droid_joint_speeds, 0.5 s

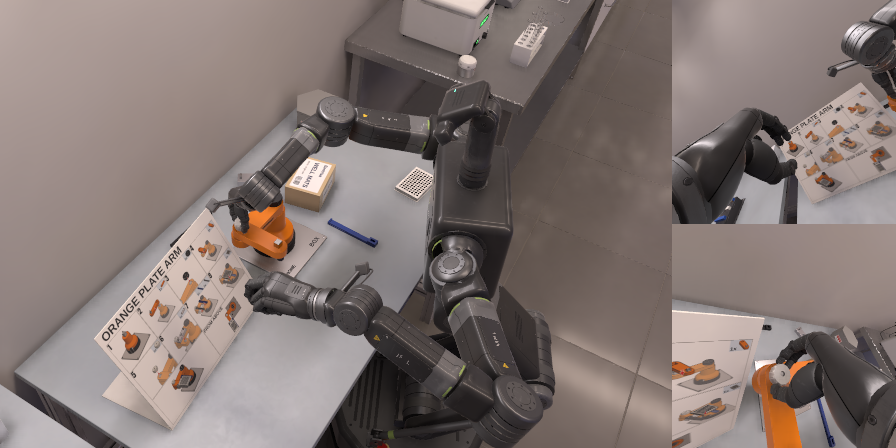R joints 102 -5 -94 65 70 -111 122, 537 24 211, 0 0 -100, 53 -85 0, 31, tips 15 23 125, 25 69 126, 6 69 126, -10 42 56, -22 41 51. L joints 70 109 -45 128 95 -36 17, 400 370 372, 51 -14 -85, -82 22 -53, 30, tips 15 -24 124, 24 -69 126, 6 -69 125, -10 -40 66, -22 -40 59. Torso joints 278. Base. Camera 222 1128 1423, 5 -69 -73, -99 -14 7

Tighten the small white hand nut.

[0.04, 0.63, 0.01, 0.80, -0.17, 1.06, -1.47, 0.51, 0.000, -0.016, 0.000, -0.002, 0.021, -0.001, 0.000, 0.018, -0.001, 0.000, -0.003, 0.013, 0.000, -0.003, 0.010, 0.00, 0.00, 0.01, 0.00, 0.01, -0.01, -0.01, 0.69, 0.000, 0.000, 0.000, 0.000, 0.000, 0.000, 0.000, 0.000, 0.000, 0.000, 0.000, 0.000, 0.000, 0.000, 0.000, -0.003, 0.000, 0.000, 0.000]
